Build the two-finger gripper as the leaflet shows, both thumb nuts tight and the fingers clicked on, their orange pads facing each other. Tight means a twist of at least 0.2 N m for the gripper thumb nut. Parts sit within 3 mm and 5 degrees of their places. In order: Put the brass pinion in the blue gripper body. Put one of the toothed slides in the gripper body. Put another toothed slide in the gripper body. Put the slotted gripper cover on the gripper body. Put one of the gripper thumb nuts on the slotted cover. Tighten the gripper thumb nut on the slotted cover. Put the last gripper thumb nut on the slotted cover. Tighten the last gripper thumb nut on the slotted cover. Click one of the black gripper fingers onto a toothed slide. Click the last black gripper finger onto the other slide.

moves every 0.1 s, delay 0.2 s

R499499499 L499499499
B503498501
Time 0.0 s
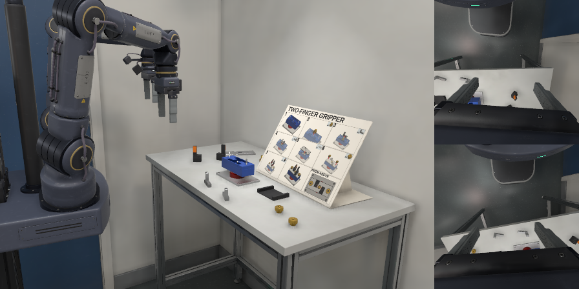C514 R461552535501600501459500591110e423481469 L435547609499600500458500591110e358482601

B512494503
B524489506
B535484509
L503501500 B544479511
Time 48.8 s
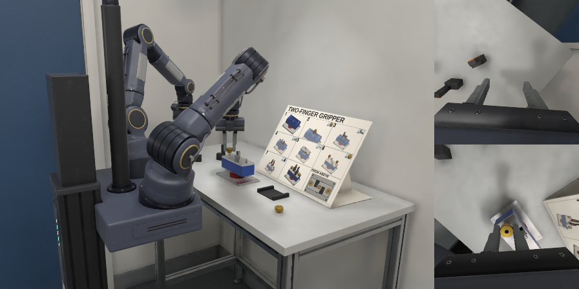C514 R511596604500600499600500498024e524512530 L464597662500600500415500553067e424489616

hold
hold
R501501498500524500500
R501501498500549500500
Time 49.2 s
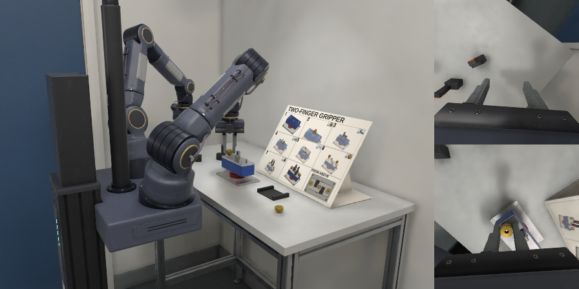C514 R511598604500600499600500498024e524512531 L464597662500600500415500553067e424489616

R501501497500562500500
R500501497500561500500
R500501497499562500500
R500501497499562500500
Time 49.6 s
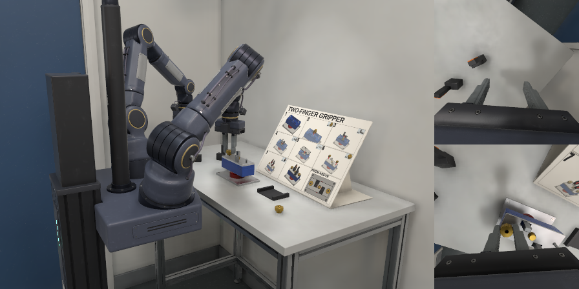C514 R512598605499600500571500430024e519508531 L464597662500600500415500553067e424489616

R500501497499562500500
R500501497500563500500
R500501497500563500500
R500501497499563500500
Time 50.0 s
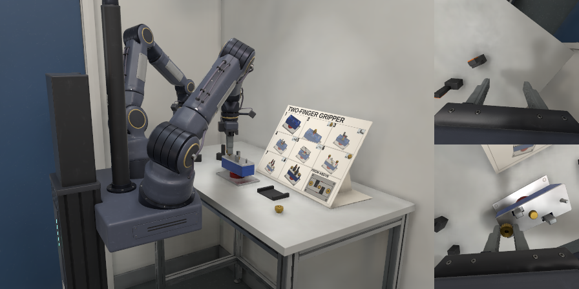C514 R513598604499600500491500400024e512504533 L464597662500600500415500553067e424489616

R500501497499562500500
R500501497499563500500
R500501497499561500500
R500501497499561500500
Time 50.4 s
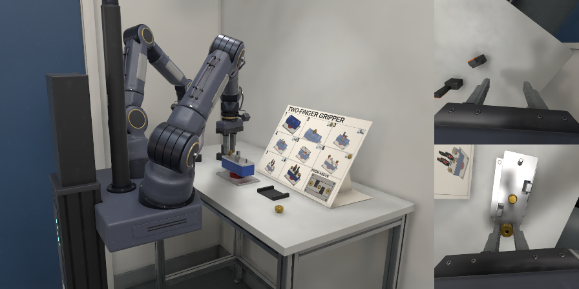C514 R513598604499600501424500435024e507502534 L464597662500600500415500553067e424489616

R500501497499562500500e477496508
R500501497499562500500
R500501497499563500500
R500501498500561500500
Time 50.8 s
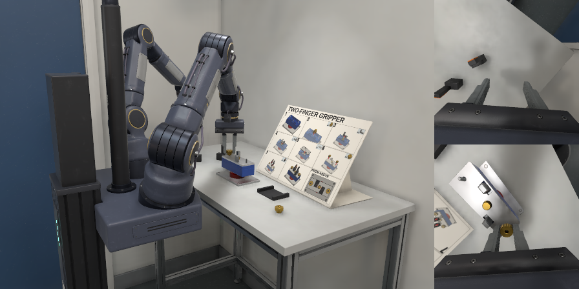C514 R513598603500600501404500528024e496499538 L464597662500600500415500553067e424489616

R500501498500562500500
R500501498500562500500
R500501498500563500500
R500502498500561500500
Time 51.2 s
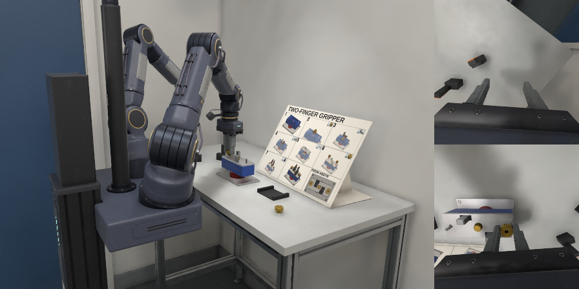C514 R512598603501600501461500592024e488499541 L464597662500600500415500553067e424489616

R500502498500561500500
R500501498500563500500
R500501497500563500500
R500501497500562500500e476509511
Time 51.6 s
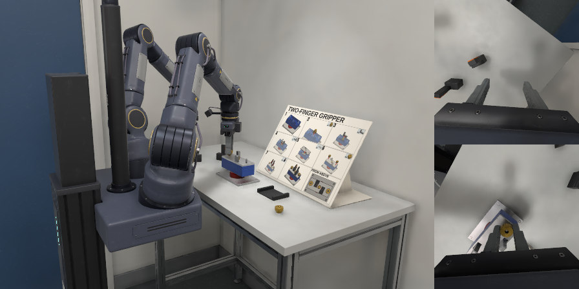C514 R511598603501600500545500589024e479500544 L464597662500600500415500553067e424489616

R500501497500563500500
R500502497500561500500
R500502497499563500500
R500501497499558500500
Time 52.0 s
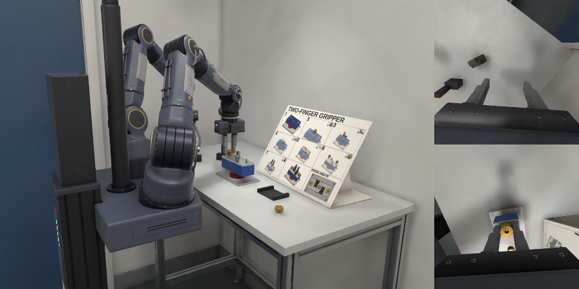C514 R511598604500600500598500522024e470503548 L464597662500600500415500553067e424489616

R500501497499539500500
hold
R500501497500503500500
hold
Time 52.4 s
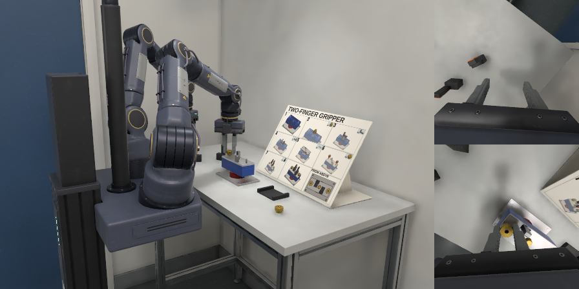C514 R511598605500600499595500468024e465506550 L464597662500600500415500553067e424489616

hold
R500501497499500500515
R500501497499500500508
hold
hold
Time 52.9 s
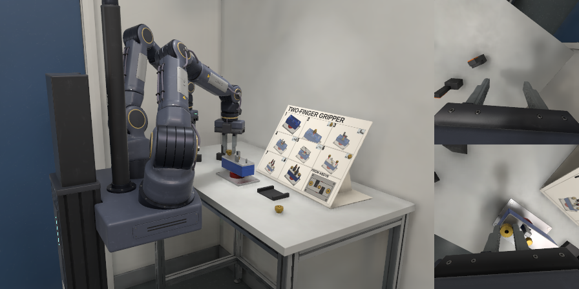C514 R511598605500600499595500467024e465506550 L464597662500600500415500553067e424489616

hold
R499500499
R499499499500496500500
R499499499500476500500
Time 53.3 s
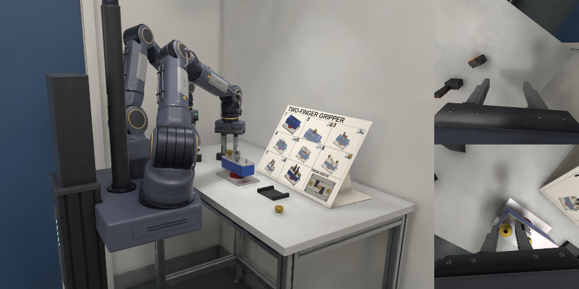C514 R512599604500600499594500467032e465506550 L464597662500600500415500553067e424489616

R500499498501453500500
R500499498501441500500
R500499498500439500500
R500499499500439500500
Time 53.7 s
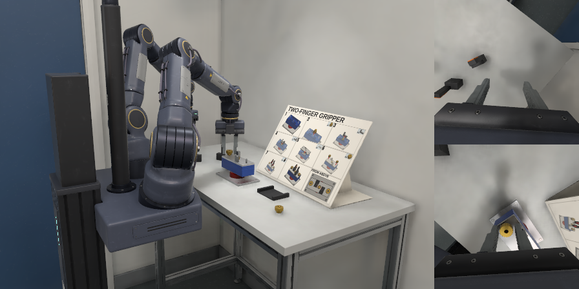C514 R511599603500600499598500521032e470503547 L464597662500600500415500553067e424489616

R500499499500438500500
R500499499500439500500e519496494
R499499499500439500500e518497494
R499500499500439500500e520497494
